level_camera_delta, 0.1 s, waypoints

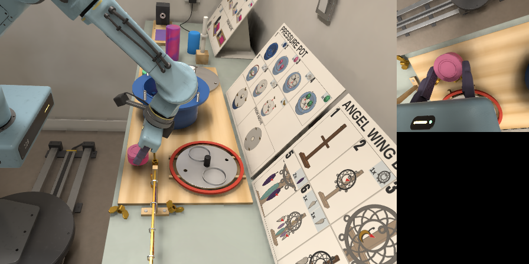R -98 489 576, -42 91 0, 0 0 100, 49. Base. Camera 549, 5 60 79, 100 -8 0

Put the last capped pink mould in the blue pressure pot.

R490410520500453500490 B500500500
